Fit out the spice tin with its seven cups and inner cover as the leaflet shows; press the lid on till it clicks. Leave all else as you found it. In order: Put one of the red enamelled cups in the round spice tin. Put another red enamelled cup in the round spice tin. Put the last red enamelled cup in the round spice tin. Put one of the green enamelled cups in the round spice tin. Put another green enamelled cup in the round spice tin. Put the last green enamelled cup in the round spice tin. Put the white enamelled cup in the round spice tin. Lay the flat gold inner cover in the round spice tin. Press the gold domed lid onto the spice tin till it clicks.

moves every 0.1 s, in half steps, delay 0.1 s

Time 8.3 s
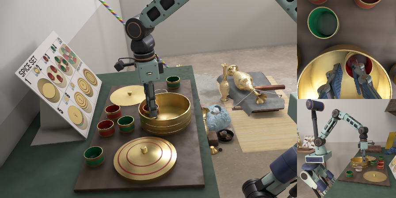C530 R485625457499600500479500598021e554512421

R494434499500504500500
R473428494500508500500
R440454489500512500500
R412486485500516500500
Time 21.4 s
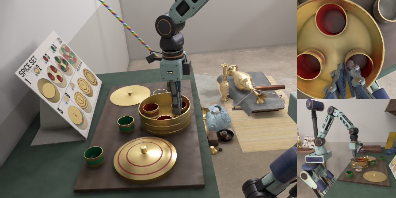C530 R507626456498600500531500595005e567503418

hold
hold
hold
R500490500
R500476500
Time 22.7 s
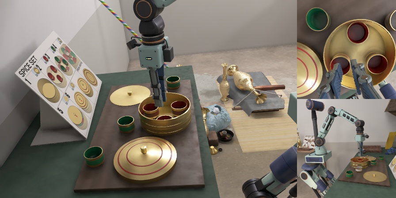C530 R491610446499600501537500593021e566504414

R415510443499516502500
R412510444499516502500e441554471
R413510442499516502500
R415508443499516502500
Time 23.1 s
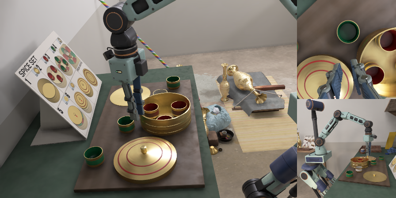C530 R473612434499600501548500588021e553515408

R416508446499514502500
R418508447499514502500
R430508456501512503500
R448506466501510503500
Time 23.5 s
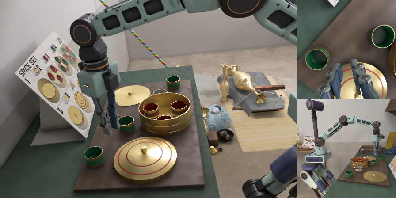C530 R453614420500600501559500581021e537533406

R468502480499508502500
R486500492
hold
hold
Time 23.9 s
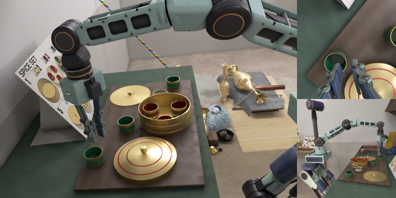C530 R447615417499600501562500578021e534538406

R497512498
R497528496
R497542496
R498546499
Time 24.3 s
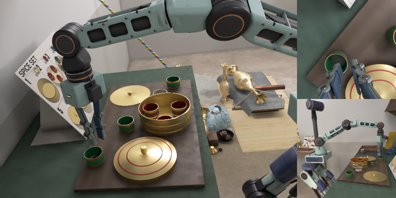C530 R447618416499600501562500578021e534539406

R500540500
R500528500499500502479
R500512500
hold
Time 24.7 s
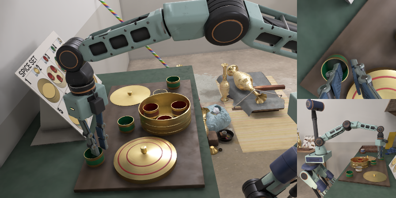C530 R447626416499600500562501578014e533541405

hold
R500500500
hold
hold
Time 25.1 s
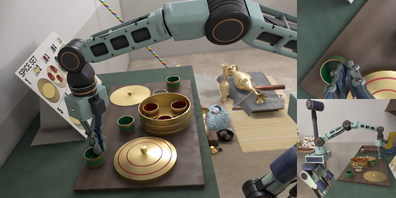C530 R447626416498600500562501578004e533541405

R500484500
R500462500
R499432502
R504416505
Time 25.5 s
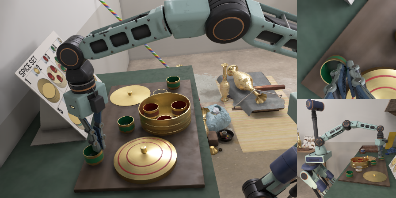C530 R447622416498600500562501578004e534540405

R523420520501502498500
R547440538501506498500
R565470552500510500500e551428494
R573492562500514500500e553434495
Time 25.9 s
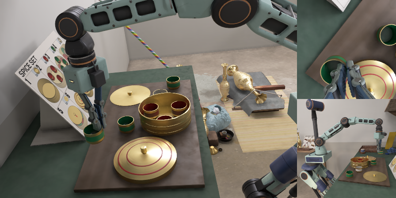C530 R452607420498600501564500577004e539530407

R577504566501518498500
R577504566501520498500
R580504566501520498500
R580504566501520498500
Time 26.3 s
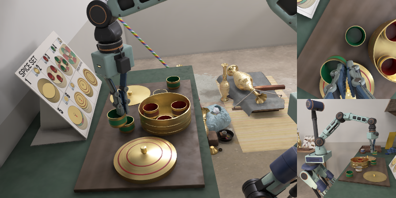C530 R468606434498600501573501568004e551517407

R577506564501520498500
R574508560499518497500
R558506548499516497500
R537502532500512500500
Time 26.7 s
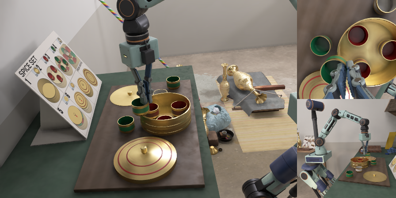C530 R485608448498600501582501557004e560508411

R519502515501508498500
hold
hold
hold
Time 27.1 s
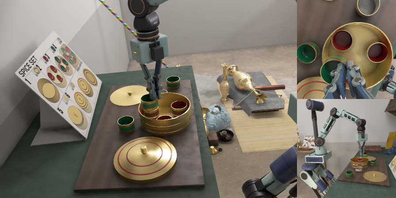C530 R490608452499600501586500551004e562506412

R497508501
R495520502
R493532501
R494538499
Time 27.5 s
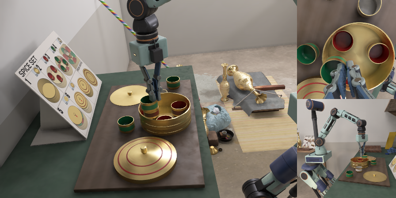C530 R490611452499600501586500552004e560508412

R497540498
R498540499501500503500
R499538497
R499536497e484514491
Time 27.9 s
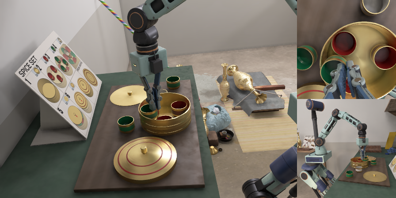C530 R489619452499600501586501552004e557510412

R498530499
R498522499
R498512499
hold
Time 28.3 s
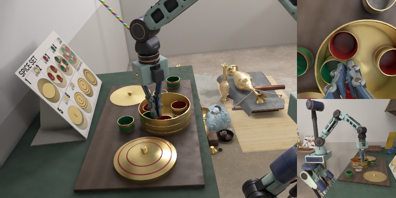C530 R489625452499600501586500551004e555512411

hold
R500500500
hold
hold
hold
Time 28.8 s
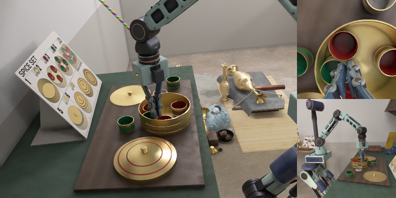C530 R489625452499600501586501551004e555512411

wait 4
R500500500500500500515
hold
hold
hold
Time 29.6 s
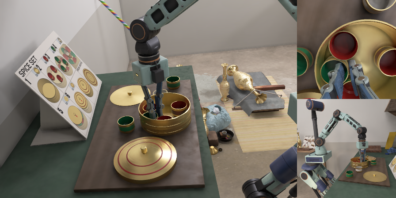C530 R489625452499600501586501552019e555512411

R500496500
R500482500
R498464499500496500500
R490438497500488500500
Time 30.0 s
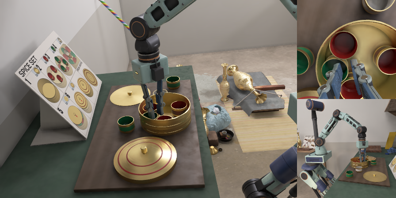C530 R489623452499600501586501552021e556512411

R475428491500478500500
R442452481500468500500
R413488472501464498500
R399514464501462498500
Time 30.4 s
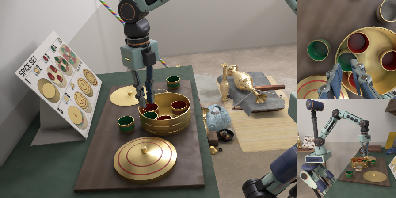C530 R480611449498600501575501567021e557510412

R405520465500462500500
R428518473499466502500
R452512484499474502500
R477506492499486502500
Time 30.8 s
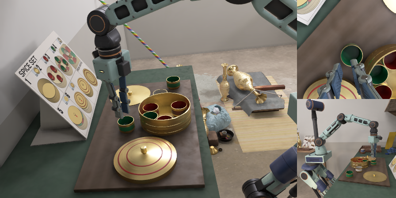C530 R462614443499600501555500584021e544523414

hold
hold
R499502502
R499514502
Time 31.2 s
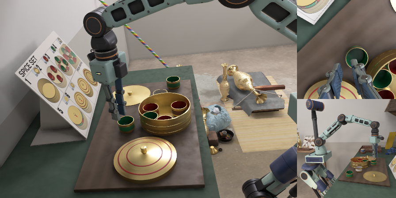C530 R460615442499600501551500586021e542525414

R499526502
R500540500
R500546500
R502540501
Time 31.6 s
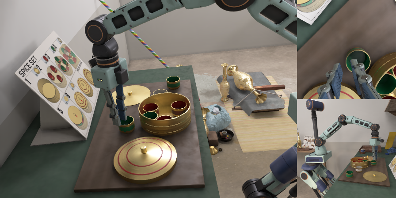C530 R460621442499600500552500586021e541526415

R500526500500500500479
R500514500
hold
hold
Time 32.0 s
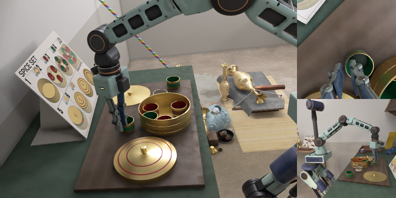C530 R460626442499600501552500586008e539528414

hold
hold
hold
R500486500
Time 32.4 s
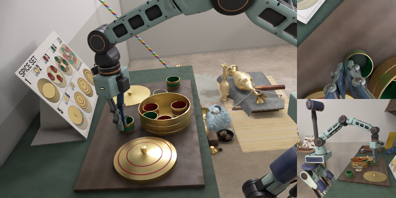C530 R460626442499600500552500586005e539528414

R500466500e508490493
R501440498e513484493
R504420500500498500500
R519420511500492500500
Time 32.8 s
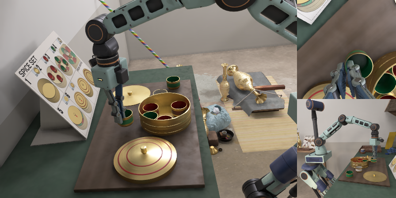C530 R461617442498600501551500586004e541526414

R539430524500484500500
R561462534500478500500
R578490544501474498500
R585506548501470498500
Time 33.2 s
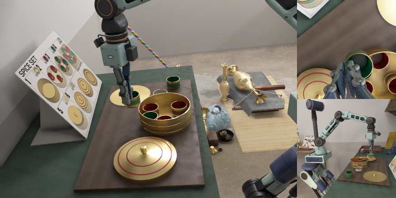C530 R471605448497600500540501592004e550516416

R585508548501468498500
R583508544501470498500
R578508541501470498500
R559504533501474498500
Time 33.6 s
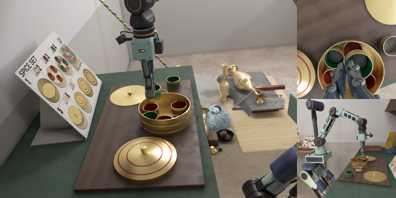C530 R489607458497600500518500598004e562506420

R540502523499480497500
R521502512501488498500
hold
hold
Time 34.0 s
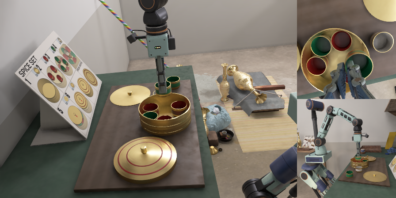C530 R496608462498600500505500600004e568502423

hold
R499510502
R499522502498502499500
R500534504
